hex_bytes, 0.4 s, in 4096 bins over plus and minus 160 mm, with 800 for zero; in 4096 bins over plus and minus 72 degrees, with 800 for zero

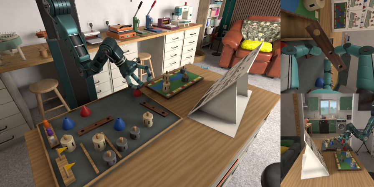R 21 369 626, 73 53 -43, 4 -66 -75, 34, tips 0 -25 136, 24 14 137, -20 12 136. Base. Camera 470, -1 56 83, 100 2 0

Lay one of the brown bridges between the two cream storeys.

9DC79C89D7A1888454DEF800800800800800800800800800800800800
